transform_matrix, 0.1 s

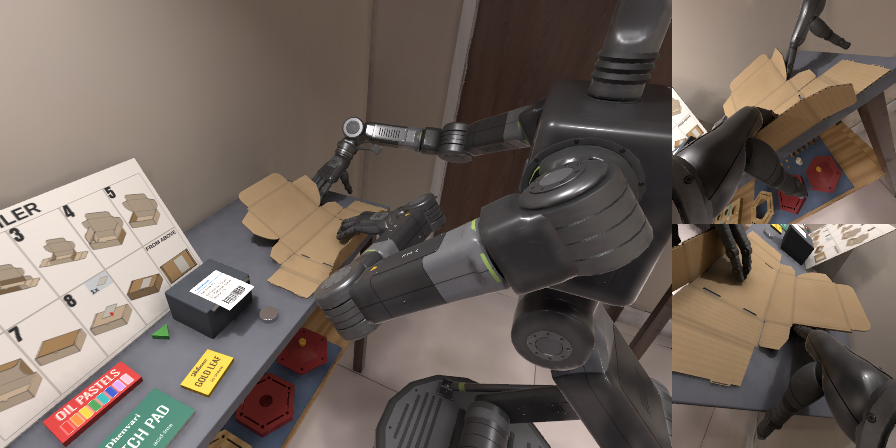R 575 -241 804, 0 2 -100, 25 97 2, 96, tips 16 -28 116, 24 139 103, 3 152 103, -18 145 98, -40 121 87. L 398 -82 799, 28 -5 -96, -96 6 -28, 96, tips 15 12 123, 21 -106 124, 4 -107 125, -13 -107 121, -28 -103 103. Base. Camera 97 631 1364, 40 -74 -55, -88 -48 1
right matrix: -0.969 0.249 0.002 0.575 0.249 0.968 0.017 -0.241 0.003 0.017 -1.000 0.804; gripper: 0.096; thumb: 0.016 -0.028 0.116; index: 0.024 0.139 0.103; middle: 0.003 0.152 0.103; ring: -0.018 0.145 0.098; little: -0.040 0.121 0.087
left matrix: -0.074 -0.957 0.280 0.398 -0.997 0.061 -0.055 -0.082 0.035 -0.283 -0.958 0.799; gripper: 0.096; thumb: 0.015 0.012 0.123; index: 0.021 -0.106 0.124; middle: 0.004 -0.107 0.125; ring: -0.013 -0.107 0.121; little: -0.028 -0.103 0.103
base: 0.000 0.000 0.000

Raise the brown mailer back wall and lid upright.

right matrix: -0.974 0.224 0.001 0.569 0.224 0.974 0.018 -0.236 0.003 0.018 -1.000 0.812; index: 0.028 0.143 0.098; middle: 0.004 0.153 0.103; ring: -0.018 0.144 0.097; little: -0.040 0.122 0.086
left matrix: -0.082 -0.964 0.252 0.396 -0.996 0.070 -0.057 -0.082 0.037 -0.256 -0.966 0.794; gripper: 0.089; thumb: 0.015 0.012 0.124; index: 0.021 -0.107 0.124; middle: 0.006 -0.098 0.127; little: -0.028 -0.104 0.102
